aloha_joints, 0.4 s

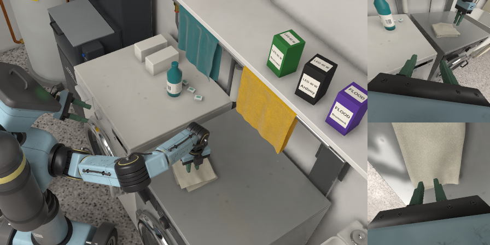R joints 33 135 -55 100 125 -76 -63, 161 -636 75, -2 2 -100, 59 -81 -3, 25. L joints 72 6 -60 129 -125 70 31, 270 -170 148, 17 -88 -45, -99 -15 -7, 58. Torso joints 115. Camera -727 -746 1422, 63 11 -77, 21 -98 3
[1.264, 0.101, -1.053, 2.249, -2.174, 1.224, 0.538, 0.53, 0.583, 2.355, -0.962, 1.754, 2.185, -1.318, -1.108, 0.23, 0.115]

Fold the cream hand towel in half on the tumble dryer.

[1.264, 0.101, -1.053, 2.250, -2.175, 1.225, 0.539, 0.53, 0.611, 2.384, -1.008, 1.769, 2.186, -1.280, -1.055, 0.23, 0.115]
